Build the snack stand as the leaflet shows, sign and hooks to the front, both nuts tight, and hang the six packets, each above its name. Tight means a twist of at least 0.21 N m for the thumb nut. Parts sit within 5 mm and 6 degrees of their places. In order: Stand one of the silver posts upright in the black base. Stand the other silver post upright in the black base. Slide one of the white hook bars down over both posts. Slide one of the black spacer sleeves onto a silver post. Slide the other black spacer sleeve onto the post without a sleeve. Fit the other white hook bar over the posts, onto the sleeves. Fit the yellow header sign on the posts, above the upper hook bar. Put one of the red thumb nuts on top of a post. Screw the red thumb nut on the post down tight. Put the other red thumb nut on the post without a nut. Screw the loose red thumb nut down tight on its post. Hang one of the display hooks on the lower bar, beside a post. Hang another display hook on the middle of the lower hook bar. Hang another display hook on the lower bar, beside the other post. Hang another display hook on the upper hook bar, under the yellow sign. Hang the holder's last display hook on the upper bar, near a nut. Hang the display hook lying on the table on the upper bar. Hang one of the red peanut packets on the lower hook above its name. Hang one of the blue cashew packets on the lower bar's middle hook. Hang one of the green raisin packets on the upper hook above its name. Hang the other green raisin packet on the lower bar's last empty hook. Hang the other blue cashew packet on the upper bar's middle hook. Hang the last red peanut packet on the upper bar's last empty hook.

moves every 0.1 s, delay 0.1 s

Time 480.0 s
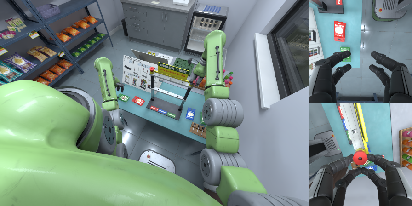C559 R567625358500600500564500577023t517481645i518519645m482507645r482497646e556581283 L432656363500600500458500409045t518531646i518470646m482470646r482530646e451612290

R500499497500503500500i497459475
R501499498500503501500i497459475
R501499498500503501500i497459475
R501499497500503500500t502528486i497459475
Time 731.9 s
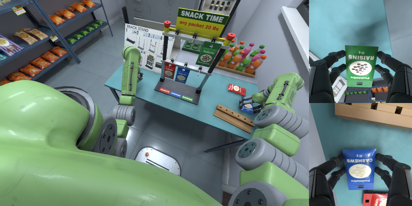C559 R661657328500600500410500543070t519455646i518541647m482542647r482456647e605585275 L464641385486595528420506441070t518545647i518459646m482458646r482544647e463616298

L519496483506515506500
L519495483507515506500
L519494482508514506500
L521495482508514505500
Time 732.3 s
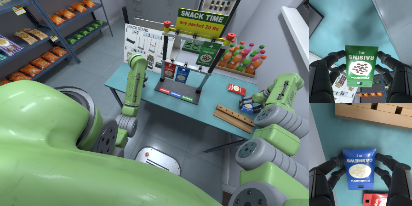C559 R661657328500600500410500543070t519455646i518541647m482542647r482456647e605585275 L472639378485590541408503460070t518545647i518459646m482458646r482544647e465622287

L523496483509513503500
L526496484510513502500
L529496484510513501500
L531496484511514500500
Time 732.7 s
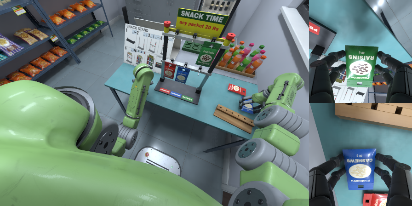C559 R661657328500600500410500543070t519455646i518541647m482542647r482456647e605585275 L482637371490582556402502479070t518545647i518459646m482458646r482544647e464628276

L530496484511514500500
L530495484511513500500
L531496483512513500500
L531496483512514500500
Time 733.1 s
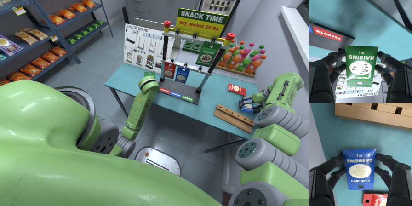C559 R661657328500600500410500543070t519455646i518541647m482542647r482456647e605585275 L496635364502572569400503499070t518545647i518459646m482458646r482544647e460632266

L531495482511514500500
L532496482511513499500
L533499483510512499500
L533499484509511499500
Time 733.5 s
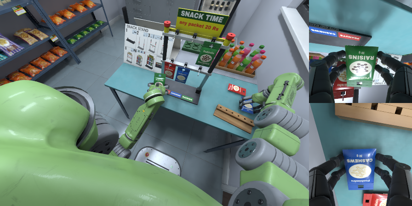C559 R661657328500600500410500543070t519455646i518541647m482542647r482456647e605585275 L510633357516560578402502519070t518545647i518459646m482458646r482544647e454634258

L532498484509509499500
L533498485508508498500
L533499486506507498500
L534499487505506497500
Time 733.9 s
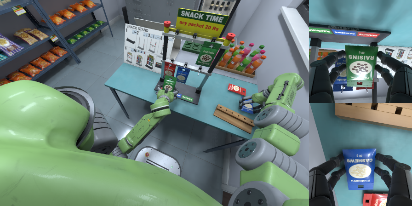C559 R661657328500600500410500543070t519455646i518541647m482542647r482456647e605585275 L525632350528549582405500532070t518545647i518459646m482458646r482544647e451636257

L535499487506506497500
L537500487506506497500
L539501487505506498500
L536500488505505498500
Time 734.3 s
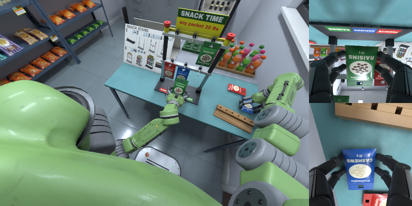C559 R661657328500600500410500543070t519455646i518541647m482542647r482456647e605585275 L540632344536542583408500540070t518545647i518459646m482458646r482544647e454637260

L530500489504504498500
L522499492503504498500
L514499495502503499500
L506500497
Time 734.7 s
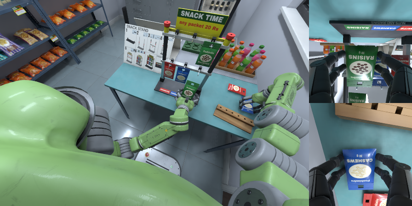C559 R661657328500600500410500543070t519455646i518541647m482542647r482456647e605585275 L554632340542536583411500545070t518545647i518459646m482458646r482544647e459638263

hold
hold
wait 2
L499500500
L498500501
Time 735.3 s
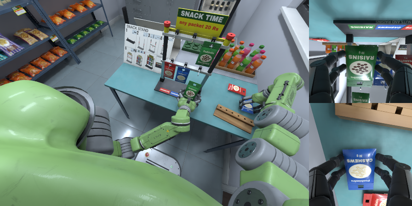C559 R661657328500600500410500543070t519455646i518541647m482542647r482456647e605585275 L555632339543535583411500546070t518545647i518459646m482458646r482544647e460638263

Le500505500
hold
hold
hold
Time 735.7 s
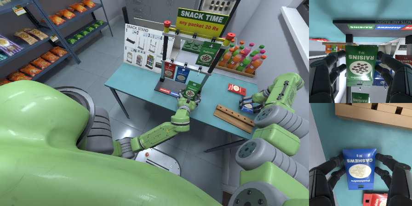C559 R661657328500600500410500543070t519455646i518541647m482542647r482456647e605585275 L555632339543535583411500546070t518545647i518459646m482458646r482544647e460639263

L499496500
L500492501
L500487502501499499500
L500484503
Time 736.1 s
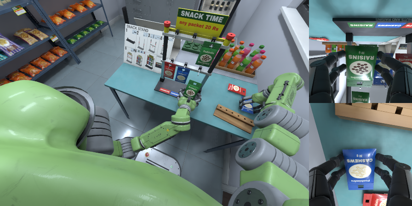C559 R661657328500600500410500543070t519455646i518541647m482542647r482456647e605585275 L556630340543535583411500546070t518545647i518459646m482458646r482544647e461638263

L500483504500499500500
L501485505500499500500
L501488506500498500500
L502491507
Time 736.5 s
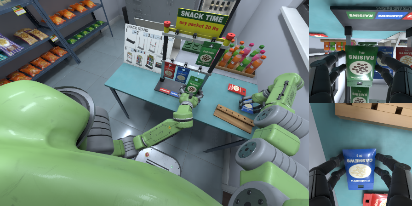C559 R661657328500600500410500543070t519455646i518541647m482542647r482456647e605585275 L556624342542534584411500545070t518545647i518459646m482458646r482544647e464637265

L502494506500499500500
L501496504
hold
hold
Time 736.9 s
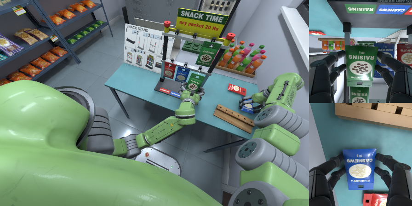C559 R661657328500600500410500543070t519455646i518541647m482542647r482456647e605585275 L557622344541534585410500543070t518545647i518459646m482458646r482544647e468637266

hold
L500499501
L501499503
L502498505
L502498505
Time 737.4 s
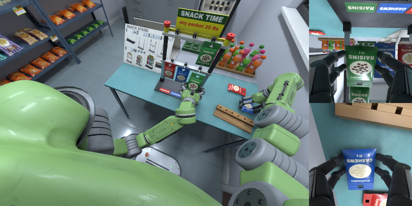C559 R661657328500600500410500543070t519455646i518541647m482542647r482456647e605585275 L558622345541534585410500543070t518545647i518459646m482458646r482544647e468636266

L501498504
L501499504
L501500505
L501501505
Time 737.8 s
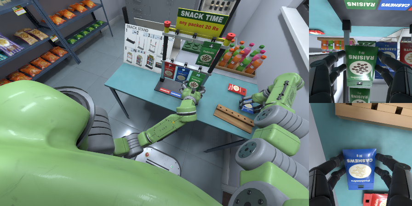C559 R661657328500600500410500543070t519455646i518541647m482542647r482456647e605585275 L559621347541534585410500543070t518545647i518459646m482458646r482544647e470636267

L501501504500499499500
L502501504
L502501504
L501500504500499500500
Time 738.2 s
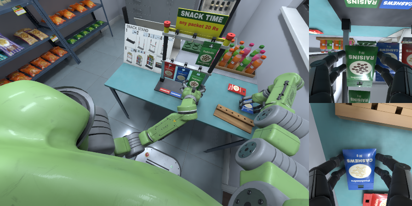C559 R661657328500600500410500543070t519455646i518541647m482542647r482456647e605585275 L560622350540534585410501543070t518545647i518459646m482458646r482544646e472636268

L501500504
L502500505500499500500
L502500505500498500500
L502499504
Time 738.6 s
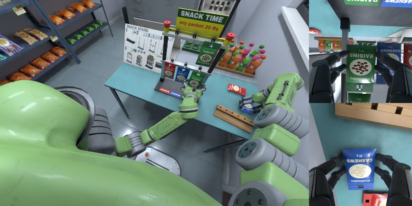C559 R661657328500600500410500543070t519455646i518541647m482542647r482456647e605585275 L561622352539534586409500541060t518541647i518465646m482458646r482544646e473636269

L502499504500499500500
L502500504500499500500m500508500
L499499499500500500500
hold
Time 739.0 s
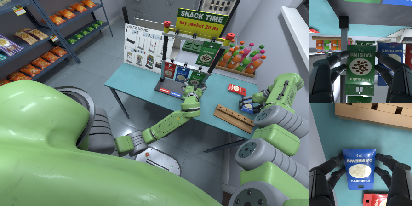C559 R661657328500600500410500543070t519455646i518541647m482542647r482456647e605585275 L563622353537534586408500539058t518540647i518467646m482458646r482543646e476635270

hold
hold
hold
hold
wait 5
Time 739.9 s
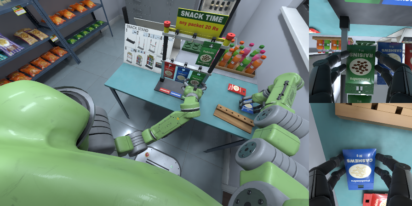C559 R661657328500600500410500543070t519455646i518541647m482542647r482456647e605585275 L562622353538534586408500540057t518540647i518467646m482458647r482543646e475635270

hold
hold
hold
hold
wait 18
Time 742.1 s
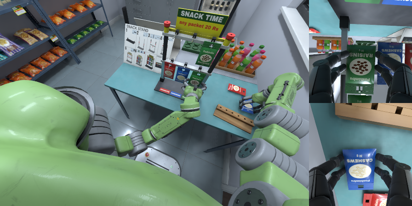C559 R661657328500600500410500543070t519455646i518541647m482542647r482456647e605585275 L562622353538534586408500540057t518540647i518467646m482458647r482543646e475635270

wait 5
L499500500
L499502500
L498503500
L498503500
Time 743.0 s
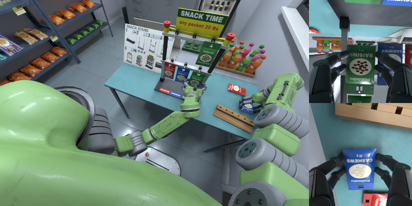C559 R661657328500600500410500543070t519455646i518541647m482542647r482456647e605585275 L562623353538534586408500540057t518540647i518467646m482458647r482543646e475635270

L499503500
L499503500
L499502499
L499502500
